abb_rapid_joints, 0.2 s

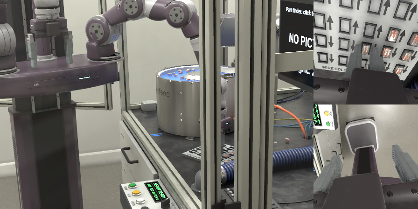R joints -19 1 4 121 0 54 19, 337 -93 402, 0 0 -100, 0 -100 0, 94. L joints 39 58 29 74 0 19 66, 385 448 30, 0 0 -100, 97 25 0, 18. Torso joints 779. Base. Camera 1789 -535 673, -85 46 -27, 48 88 -4
T_ROB_R: MoveAbsJ [-19.0,1.1,4.0,120.6,0.0,54.3,18.9], vmax, fine, tool0;
T_ROB_R: g_MoveTo 94.0;
T_ROB_L: MoveAbsJ [38.6,57.7,29.4,74.2,-0.1,18.6,66.1], vmax, fine, tool0;
T_ROB_L: g_MoveTo 17.9;
Set_torso [778.6];
Set_base [0.0,0.0,0.0];

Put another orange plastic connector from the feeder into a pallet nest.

T_ROB_L: MoveAbsJ [38.6,57.2,29.5,74.6,0.0,18.7,66.0], vmax, fine, tool0;
